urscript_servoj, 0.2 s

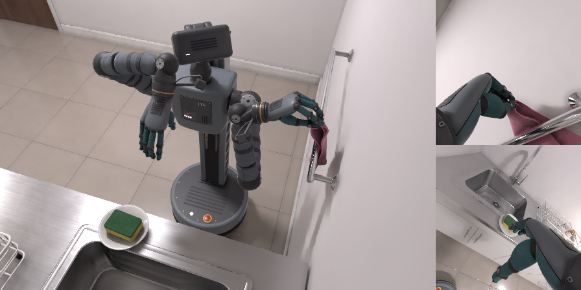R joints 140 16 -85 88 -78 99 -107, 382 10 1105, 0 0 -100, 100 0 0, 96, tips 15 -12 123, 21 106 124, 4 106 125, -13 107 122, -28 104 102. L joints 66 17 -6 131 -80 -86 -15, 263 415 1201, -7 95 -31, 2 -31 -95, 0, tips 16 -41 124, 21 -53 127, 3 -51 125, -13 -47 121, -28 -49 109. Torso joints 566. Camera 933 350 1856, -60 -19 -77, -31 95 0
servoj([2.4442, 0.2831, -1.4802, 1.5361, -1.3560, 1.7301, -1.8598]) # right
rq_move(0) # right
set_thumb([0.015, -0.012, 0.123]) # right
set_index([0.021, 0.106, 0.124]) # right
set_middle([0.004, 0.106, 0.125]) # right
set_ring([-0.013, 0.107, 0.122]) # right
set_little([-0.028, 0.104, 0.102]) # right
servoj([1.1580, 0.2881, -0.1062, 2.2824, -1.4005, -1.5018, -0.2688]) # left
rq_move(255) # left
set_thumb([0.016, -0.041, 0.124]) # left
set_index([0.021, -0.053, 0.127]) # left
set_middle([0.003, -0.051, 0.125]) # left
set_ring([-0.013, -0.047, 0.121]) # left
set_little([-0.028, -0.049, 0.109]) # left
set_torso([0.566])

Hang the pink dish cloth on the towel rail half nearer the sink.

servoj([1.0973, 0.2511, -0.1715, 2.3258, -1.4886, -1.5300, -0.2553]) # left
set_thumb([0.020, -0.078, 0.102]) # left
set_index([0.018, -0.028, 0.114]) # left
set_middle([0.005, -0.040, 0.119]) # left
